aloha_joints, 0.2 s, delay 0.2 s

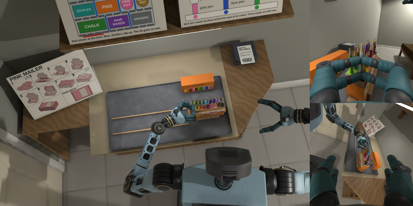R joints 10 62 21 129 -54 80 -156, 356 -181 318, 15 88 -45, 87 10 49, 112, tips 19 -66 131, 19 66 131, -19 66 131, -19 -66 131. L joints -11 36 -5 122 -76 36 -156, 467 112 142, 56 -83 -3, -83 -56 0, 0, tips 19 8 108, 19 -7 108, -19 -6 107, -19 7 109. Torso joints 604. Base. Camera -169 115 1729, 38 12 -92, 6 -99 -10
[-0.188, 0.621, -0.092, 2.121, -1.334, 0.633, -2.719, 0.00, 0.019, 0.008, 0.108, 0.019, -0.007, 0.108, -0.019, -0.006, 0.107, -0.019, 0.007, 0.109, 0.170, 1.075, 0.369, 2.257, -0.944, 1.398, -2.725, 1.00, 0.019, -0.066, 0.131, 0.019, 0.066, 0.131, -0.019, 0.066, 0.131, -0.019, -0.066, 0.131, 0.604, 0.000, 0.000, 0.000]

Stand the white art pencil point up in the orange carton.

[-0.187, 0.623, -0.092, 2.123, -1.335, 0.633, -2.715, 0.04, 0.019, 0.012, 0.108, 0.019, -0.010, 0.108, -0.019, -0.011, 0.107, -0.019, 0.012, 0.109, 0.171, 1.075, 0.368, 2.257, -0.944, 1.398, -2.725, 1.00, 0.019, -0.066, 0.131, 0.019, 0.066, 0.131, -0.019, 0.066, 0.131, -0.019, -0.066, 0.131, 0.604, 0.000, 0.000, 0.000]
